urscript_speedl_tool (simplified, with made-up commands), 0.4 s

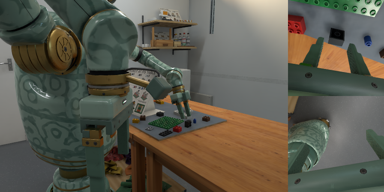R -55 181 326, 0 100 0, -20 0 -98, 110. L 210 319 1051, 26 94 -24, 69 0 73, 46. Base. Camera 386, 0 20 98, 100 1 0

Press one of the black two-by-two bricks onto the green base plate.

right: speedl(in_tool([0.000, 0.000, 0.000, 0.00, 0.00, 0.00]), a=5)
right: rq_move(0)
left: speedl(in_tool([-0.010, -0.001, 0.010, 0.00, 0.72, 0.00]), a=5)
left: rq_move(148)
set_base([0.000, 0.000, 0.000])
